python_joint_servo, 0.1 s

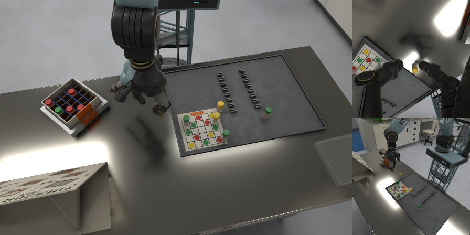R joints -8 25 -13 117 7 39 120, 623 -38 995, -1 -2 -100, -64 -77 2, 32, tips 0 -29 176, 30 120 161, 0 26 178, -30 123 159. Torso joints 530. Camera 1022 31 1583, -51 2 -86, 4 100 0
arm.servo_j([-0.131, 0.437, -0.228, 2.045, 0.122, 0.679, 2.087])
arm.gripper.move(0.032)
arm.move_thumb(0.000, -0.029, 0.176)
arm.move_index(0.030, 0.120, 0.161)
arm.move_middle(0.000, 0.026, 0.178)
arm.move_ring(-0.030, 0.123, 0.159)
torso.move(0.530)

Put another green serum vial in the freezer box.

arm.servo_j([-0.217, 0.449, -0.213, 2.031, 0.140, 0.682, 2.176])
arm.move_index(0.030, 0.126, 0.156)
arm.move_middle(0.000, 0.027, 0.178)
arm.move_ring(-0.030, 0.125, 0.156)
